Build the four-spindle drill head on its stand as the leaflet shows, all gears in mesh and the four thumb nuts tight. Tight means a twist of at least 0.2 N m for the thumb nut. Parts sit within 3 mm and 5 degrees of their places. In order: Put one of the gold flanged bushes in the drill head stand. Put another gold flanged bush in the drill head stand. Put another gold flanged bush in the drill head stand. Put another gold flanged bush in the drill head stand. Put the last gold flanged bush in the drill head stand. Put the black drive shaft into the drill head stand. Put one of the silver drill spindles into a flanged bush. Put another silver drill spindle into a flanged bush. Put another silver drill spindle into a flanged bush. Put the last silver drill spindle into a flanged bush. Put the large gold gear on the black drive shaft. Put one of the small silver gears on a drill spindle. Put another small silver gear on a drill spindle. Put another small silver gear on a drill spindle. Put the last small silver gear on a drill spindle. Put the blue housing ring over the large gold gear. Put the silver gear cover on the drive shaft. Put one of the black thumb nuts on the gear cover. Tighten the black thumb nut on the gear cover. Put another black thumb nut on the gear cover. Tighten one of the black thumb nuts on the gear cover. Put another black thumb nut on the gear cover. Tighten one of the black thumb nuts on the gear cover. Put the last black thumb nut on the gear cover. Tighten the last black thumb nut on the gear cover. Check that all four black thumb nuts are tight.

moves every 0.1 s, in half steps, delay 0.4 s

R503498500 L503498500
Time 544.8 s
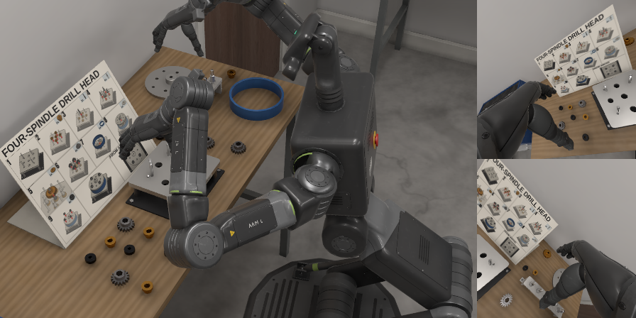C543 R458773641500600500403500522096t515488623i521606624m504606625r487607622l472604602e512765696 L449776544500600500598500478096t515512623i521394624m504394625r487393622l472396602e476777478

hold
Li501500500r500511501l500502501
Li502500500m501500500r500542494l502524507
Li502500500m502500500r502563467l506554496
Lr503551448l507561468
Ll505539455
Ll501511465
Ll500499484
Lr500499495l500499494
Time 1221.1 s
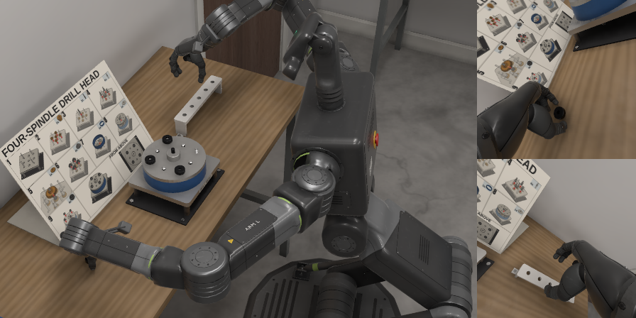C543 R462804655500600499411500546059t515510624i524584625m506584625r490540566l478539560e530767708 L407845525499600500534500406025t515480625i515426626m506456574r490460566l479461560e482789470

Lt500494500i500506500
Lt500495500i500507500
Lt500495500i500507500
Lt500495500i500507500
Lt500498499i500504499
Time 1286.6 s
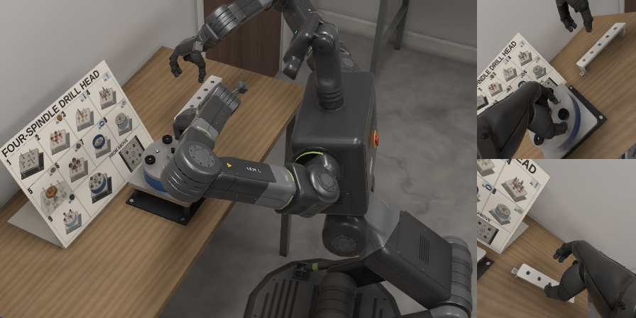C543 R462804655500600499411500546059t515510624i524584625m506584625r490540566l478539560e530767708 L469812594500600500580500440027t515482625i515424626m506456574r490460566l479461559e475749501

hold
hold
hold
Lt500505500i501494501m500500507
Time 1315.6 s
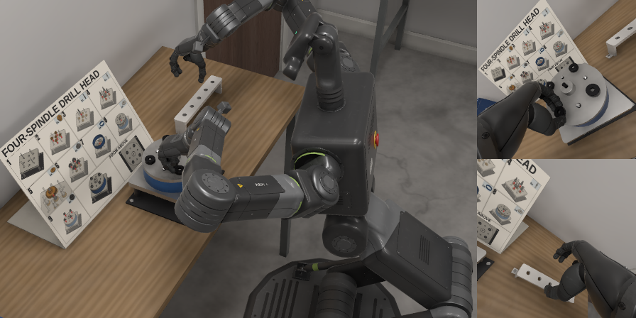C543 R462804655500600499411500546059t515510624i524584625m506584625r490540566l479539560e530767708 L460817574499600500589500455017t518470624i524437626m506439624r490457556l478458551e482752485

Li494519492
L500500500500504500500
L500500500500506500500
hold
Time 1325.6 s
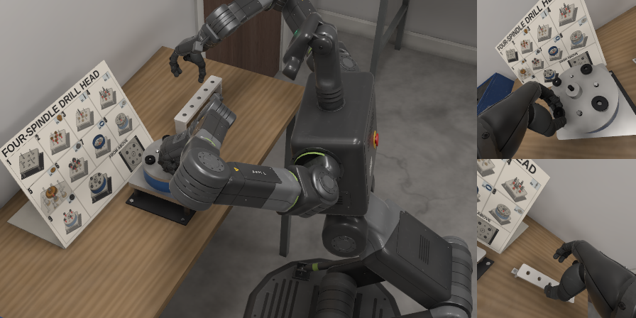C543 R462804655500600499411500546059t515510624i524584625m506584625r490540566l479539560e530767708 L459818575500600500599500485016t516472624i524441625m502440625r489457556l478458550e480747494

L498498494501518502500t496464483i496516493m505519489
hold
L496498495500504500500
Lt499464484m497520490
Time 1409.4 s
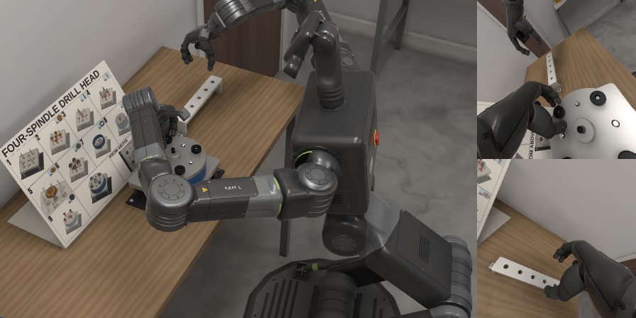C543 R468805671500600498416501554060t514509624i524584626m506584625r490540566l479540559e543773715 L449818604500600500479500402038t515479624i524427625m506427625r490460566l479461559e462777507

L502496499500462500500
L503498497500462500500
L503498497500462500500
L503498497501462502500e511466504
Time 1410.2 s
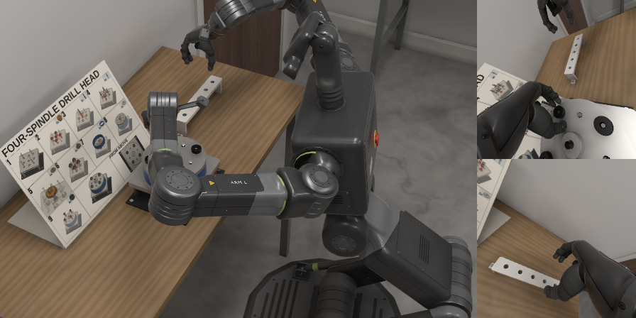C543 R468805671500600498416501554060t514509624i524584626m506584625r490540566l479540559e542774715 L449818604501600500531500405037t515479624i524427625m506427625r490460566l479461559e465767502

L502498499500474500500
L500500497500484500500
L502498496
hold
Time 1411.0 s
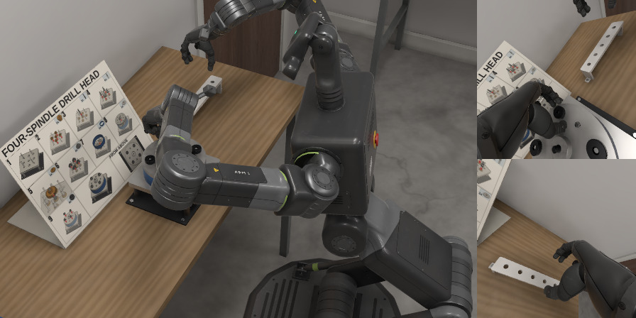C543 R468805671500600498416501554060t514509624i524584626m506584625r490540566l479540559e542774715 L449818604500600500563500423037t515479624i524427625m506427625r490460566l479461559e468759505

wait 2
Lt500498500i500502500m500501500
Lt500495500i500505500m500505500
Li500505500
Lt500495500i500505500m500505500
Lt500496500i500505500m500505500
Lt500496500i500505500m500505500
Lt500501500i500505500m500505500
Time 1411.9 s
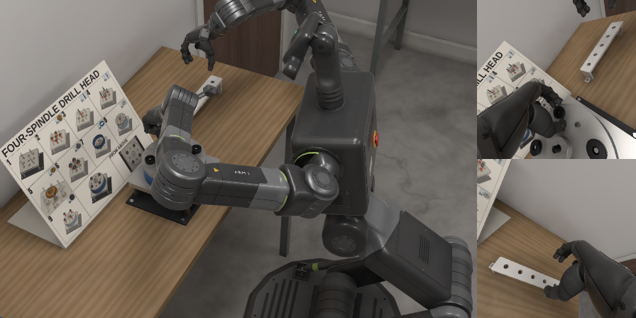C543 R468805671500600498416501554060t514509624i524584626m506584625r490540566l479540559e542774715 L449818604500600500563500422031t515476624i524430625m506430625r490460566l479461559e468759505

Li500501500m500505500
Lt501488497i499506498m500504498r500500499
Lt502472491i498512496m499509495r500500497l500500498
Lt503469489i498513495m499511494l501500497
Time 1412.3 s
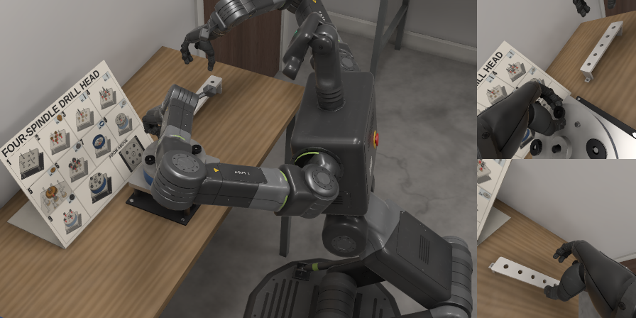C543 R468805671500600498416501554060t514509624i524584626m506584625r490540566l479540559e542774715 L449818604500600500563500422023t515473625i524436626m506435625r490460566l479461559e468759505

Li498513495r500500497
Lt502470489i498515495m500512495r500500497l501499497
Lt502470488
Lt503468486i498517494m500513494r500500497l500500498
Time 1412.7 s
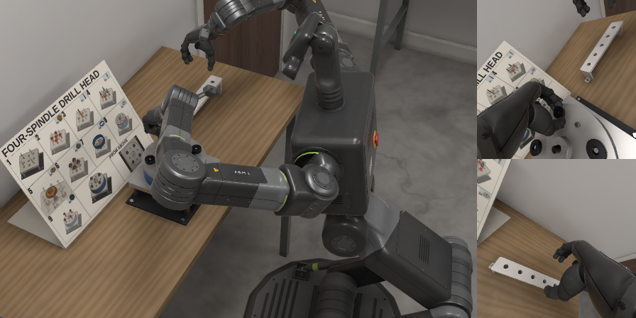C543 R468805671500600498416501554060t514509624i524584626m506584625r490540566l479540559e542774715 L449818604500600500563500422019t516471624i524437625m506438624r490460564l479461558e468759505

L502496499500500500500t503464484i497518493m499515493r500499497l500500498
Lt503463482i496519492m499516492l500500498
Lt503463483i496520492r500499497l500499498
L500496500500506500500l500499498
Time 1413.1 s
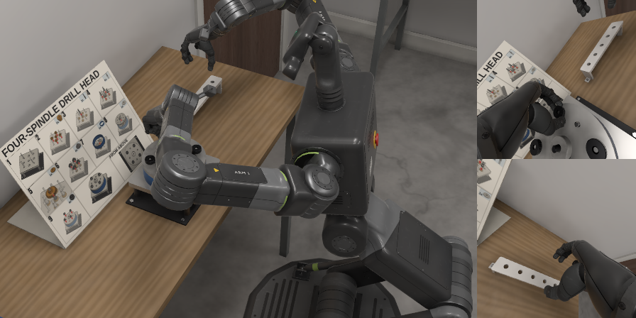C543 R468805671500600498416501554060t514509624i524584626m506584625r490540566l479540559e542774715 L449818604500600500563500423019t516471624i524437625m506438624r490460561l479460555e468759505

L500496500500514500500
L502496499500520500500r500499499l500499499e499506493
L502496499501520502500e501506492
L502496499501514502500
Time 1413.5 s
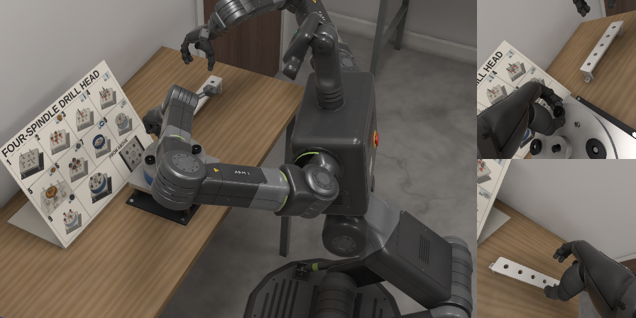C543 R468805671500600498416501554060t514509624i524584626m506584625r490540566l479540559e542774715 L449818604500600500563500422018t516470624i524437625m506438624r490459558l479460552e468759505

hold
hold
hold
Lt499462482m499514493r500499499
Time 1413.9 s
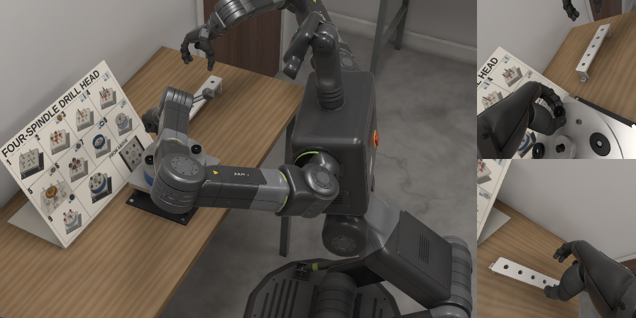C543 R468805671500600498416501554060t514509624i524584626m506584625r490540566l479540559e542773715 L449818604500600500553500415018t518471624i525437625m506439624r490458556l478458551e467760504

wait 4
L500496500500508500500
L502496499500516500500
L502498499500520500500
L500498500500520500500t499463483
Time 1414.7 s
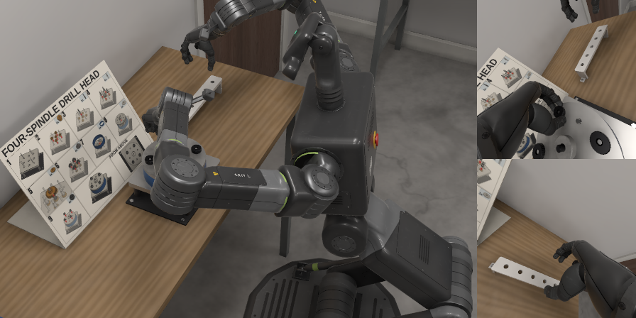C543 R468805671500600498416501554060t514509624i524584626m506584625r490540566l479540559e542774715 L449818604500600500552500415018t518470624i525437625m506439624r490457556l478458551e467761504

L502498499500514500500
hold
hold
hold
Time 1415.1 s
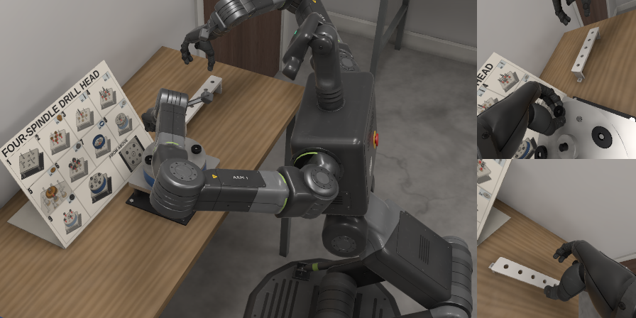C543 R468805671500600498416501554060t514509624i524584626m506584625r490540566l479540559e542774715 L449818604500600500543500410017t516470624i525437625m505439624r490457556l478458551e467762503

hold
L503498500
hold
Lt500463482i495521491m500513494
hold
L503498500
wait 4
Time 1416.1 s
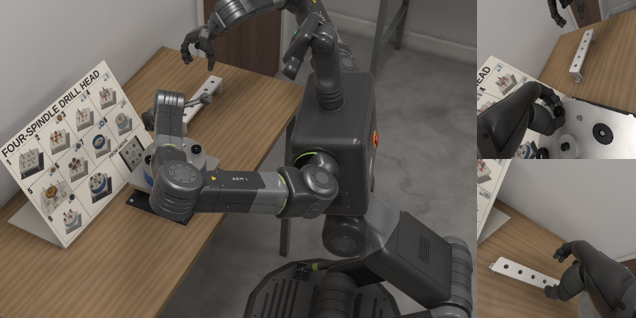C543 R468805671500600498416501554060t514509624i524584626m506584625r490540566l479540559e542774715 L449818604500600500540500408018t515470624i523437625m505439624r490457556l478458551e467764503

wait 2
L502498499500508500500
L502498499500516500500
L502498499500520500500
L502496499500518500500
L503496500500512500500t499463483
hold
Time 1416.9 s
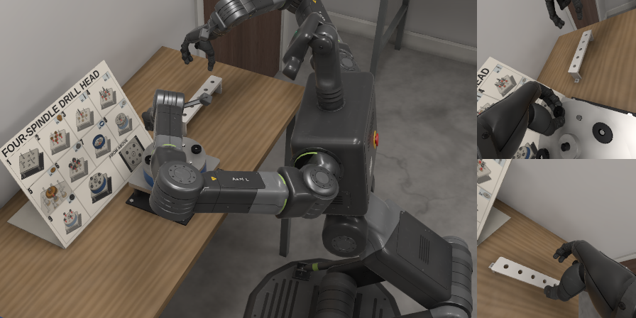C543 R468805671500600498416501554060t514509624i524584626m506584625r490540566l479540559e542774715 L449818604500600500536500407018t515470624i522437625m505439624r490457556l478458551e466764503

hold
hold
hold
hold
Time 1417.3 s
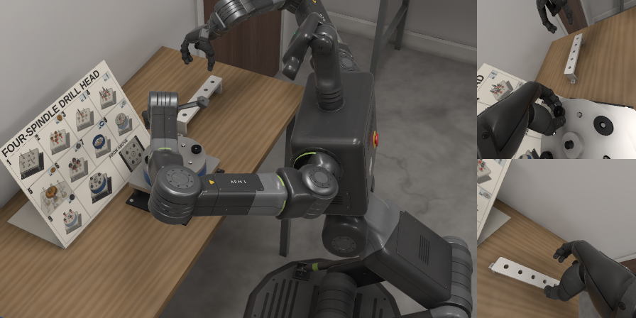C543 R468805671500600498416501554060t514509624i524584626m506584625r490540566l479540559e542774715 L449818604500600499527499404018t516470624i522437625m505439624r490457556l478458551e466767503

hold
Lt497464483
hold
L502498499500508500500e500500500
L503498497500516500500
L503498497500520500500
L502498499502520499500
L502496499502514499500
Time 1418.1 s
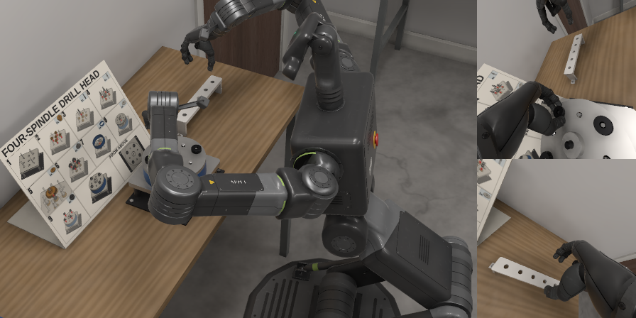C543 R468805671500600498416501554060t514509624i524584626m506584625r490540566l479540559e542774715 L449818604500600500526499404018t516470624i522437625m505439624r490457556l478458551e466767503

hold
hold
Lt496464482m501513494
hold
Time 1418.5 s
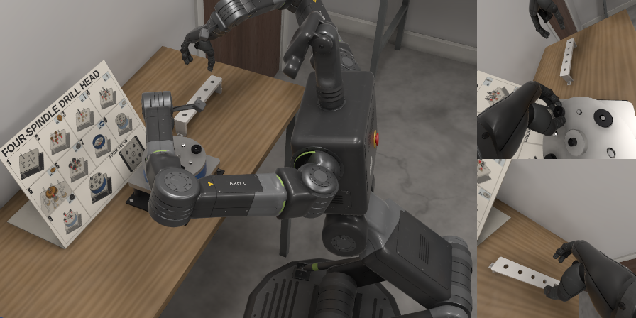C543 R468805671500600498416501554060t514509624i524584626m506584625r490540566l479540559e543773715 L449818604501600500514500401018t516470624i522437625m505439624r490457556l478458551e465769503

hold
hold
hold
Lt496464483m499513494
hold
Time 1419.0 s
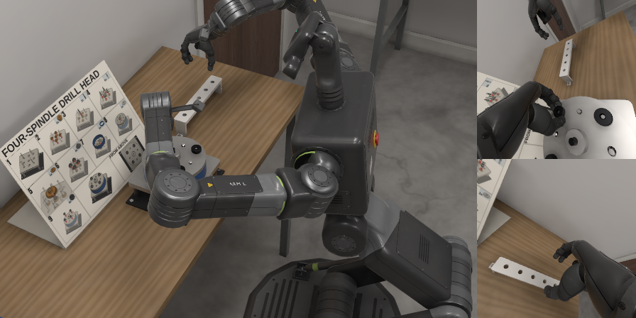C543 R468805671500600498416501554060t514509624i524584626m506584625r490540566l479540559e543773715 L449818604501600500513500401018t516470624i522437625m506439624r490457556l478458551e465769503

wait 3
L502496499498510501500
L502496499500518500500
L502496499500520500500
L502496499501518502500
L502496499501514502500
hold
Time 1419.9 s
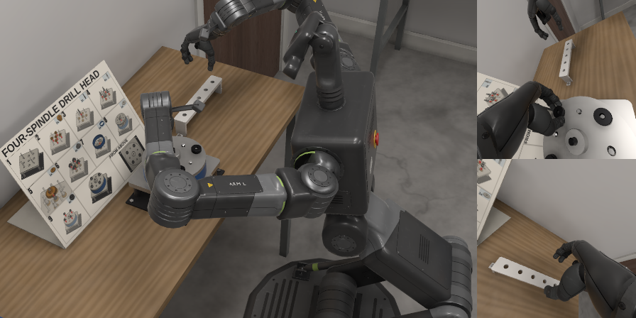C543 R468805671500600498416501554060t514509624i524584626m506584625r490540566l479540559e543773715 L450818604500600500511500401018t515470624i522437625m505438624r490457556l478458551e465770503

Lt495464483
hold
hold
hold
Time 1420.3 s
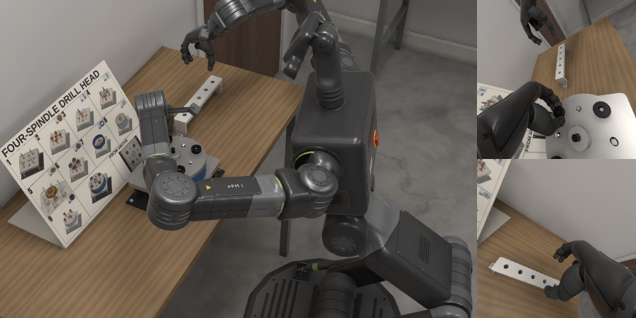C543 R468805671500600498416501554060t514509624i524584626m506584625r490540566l479540559e543773715 L450818604500600500500500400018t515470624i522436625m505438624r490457556l478458551e464772503

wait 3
Lt498471489i499518494m500511496
Lt497488497i500507498m500504499
Lt500501500i500499500m500499500
Li499499500
Lt499501500i499498500m500498500
Lt499501500i499498500m500498500
Lt499505500i500495500m500495500r500500501l500500501
Lt500508499i501493500m501491500r500502504l500501504
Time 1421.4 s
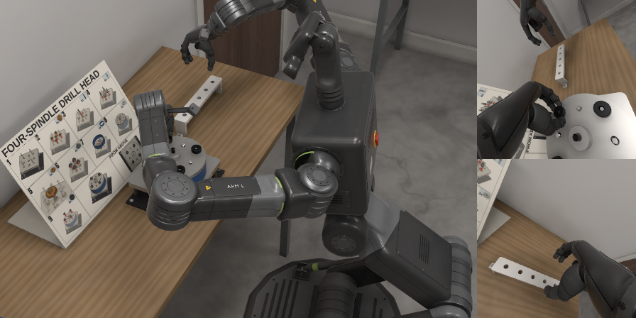C543 R468805671500600498416501554060t514509624i524584626m506584625r490540566l479540559e543773715 L449817604500600500499500400021t516472625i522435626m505438625r490457556l478458551e464773503

Lt500506499r500501504l500501503
Lt500503500i502498500r500502506l501502505
Ll500500503
Lt500499500r500500504l500500503
Lt500499500r500500502l500500502
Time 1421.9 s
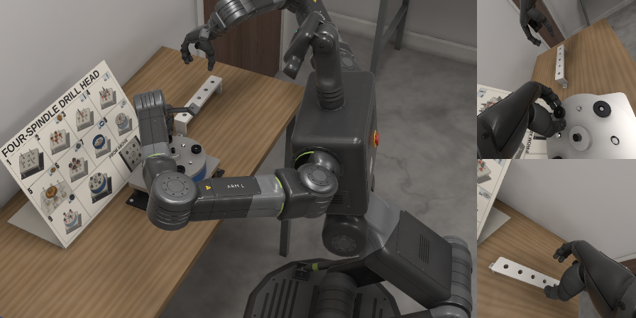C543 R468805671500600498416501554060t514509624i524584626m506584625r490540566l479540559e543773715 L449817604500600500498500400032t515477624i522430626m505432625r490458557l478459552e464773503

Lr500500503l501501503
hold
hold
hold
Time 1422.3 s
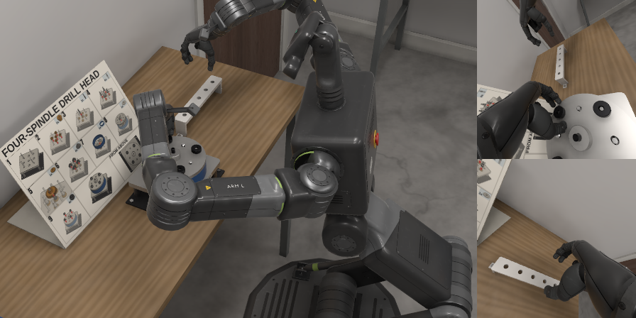C543 R468805671500600498416501554060t514509624i524584626m506584625r490540566l479540559e543773715 L449817604500600500498500400038t515480624i524428626m506427625r490459564l478460557e464773504

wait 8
L500492497
L503484497
L504474499
L506466498500498500500e505476503
L515458495498492501500e508468501
L525456492498484501500e515464490
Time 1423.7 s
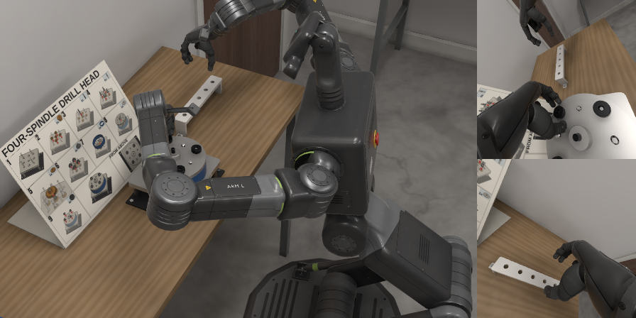C543 R468805671500600498416501554060t514509624i524584626m506584625r490540566l479540559e543773715 L449817604500600500498500400037t515479624i524428626m506427625r490460566l479461560e464773503

L535470486500480500500
L540482479500478500500
L545496472500478500500
L546498471500478500500
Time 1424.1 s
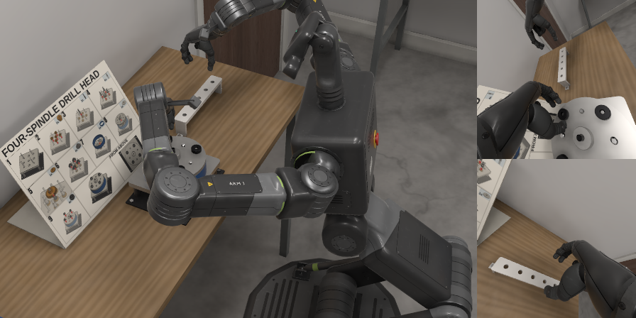C543 R468805671500600498416501554060t514509624i524584626m506584625r490540566l479540559e542774715 L451811604500600500501500400037t515479624i524428626m506427625r490460566l479461560e465768503

L546504471500478500500
L545510472500480500500e523480475
L536518480500484500500
L524524488499490498500
